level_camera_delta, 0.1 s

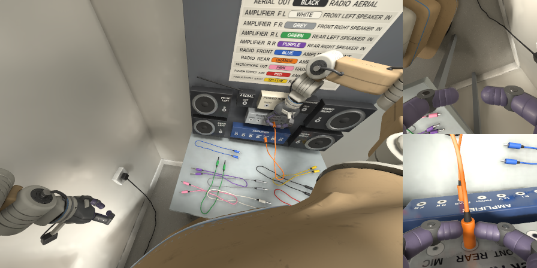R 347 494 453, -7 99 9, -95 -10 29, 9, tips 0 -14 129, 0 11 130. L -327 538 101, 11 98 17, -85 0 53, 21, tips 0 19 130, 0 -19 131. Base. Head -26 50. Camera 712, 0 77 63, 100 0 0

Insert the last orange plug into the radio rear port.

R498492486499499500503t500500499i500502499 L500500500500500500501t500500500i500500500 B500500500 E500500
